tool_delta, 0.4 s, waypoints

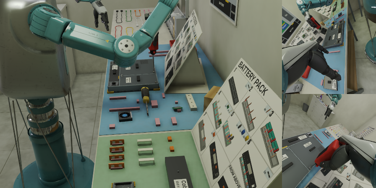R 33 436 1392, -10 99 8, -27 -10 96, 35, tips 17 13 124, 22 64 125, 4 63 125. L -235 454 1731, 1 100 0, -66 0 75, 62, tips 15 5 125, 15 -99 126, 6 -43 74. Base. Camera 624, -2 45 89, 100 5 0

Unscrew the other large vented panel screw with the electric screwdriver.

R500499507500500500485t499544487i498471486m501484493 L499500500500500500501t500500500i500500500m500500500
